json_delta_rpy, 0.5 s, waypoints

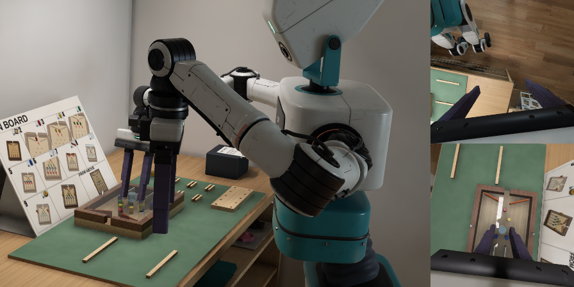R 489 -291 71, 9 24 -97, 93 -36 0, 40. L 359 361 289, 0 0 -100, 0 100 0, 128. Base. Camera 280 1494 733, 0 -96 -27, -100 -2 7

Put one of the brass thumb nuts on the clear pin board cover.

{"right": {"position": {"x": -4.3, "y": -68.0, "z": 32.6}, "rotation": {"roll": -2.5, "pitch": 2.0, "yaw": -11.8}}, "left": {"position": {"x": 0.0, "y": 0.0, "z": 0.1}}, "base": {"forward": -0.2, "left": 0.0, "turn_left": 0.0}}
